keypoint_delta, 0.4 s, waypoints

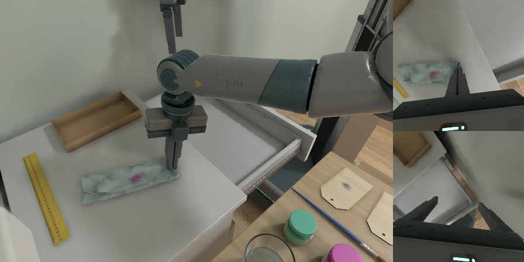R -87 358 831, 0 100 0, 11 0 99, 128. L -83 488 389, -17 98 -5, 94 18 29, 2. Camera 1268, -3 69 72, 100 4 0

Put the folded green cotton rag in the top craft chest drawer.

R501499500499500501499501501 L489459496517500506525505508
